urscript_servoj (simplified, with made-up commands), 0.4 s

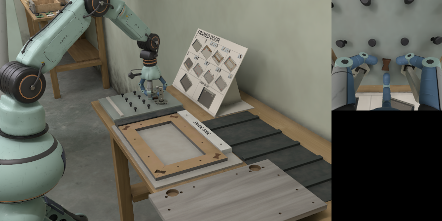R joints -24 42 84 -5 46 -30, 506 234 12, 0 -1 -100, 53 85 0, 45, tips 0 -31 133, 26 15 133, -26 15 133. Torso joints 255. Base. Camera -71 -1340 699, 34 84 -41, 92 -40 -5
servoj([-0.4173, 0.7268, 1.4665, -0.0930, 0.8105, -0.5309])
rq_move(175)
set_thumb([0.000, -0.031, 0.133])
set_index([0.026, 0.015, 0.133])
set_middle([-0.026, 0.015, 0.133])
set_torso([0.255])
set_base([0.000, 0.000, 0.0000])

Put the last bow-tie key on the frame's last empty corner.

servoj([-0.4170, 0.7308, 1.4669, -0.0932, 0.8058, -0.5307])
rq_move(174)
set_base([0.000, 0.000, -0.0001])
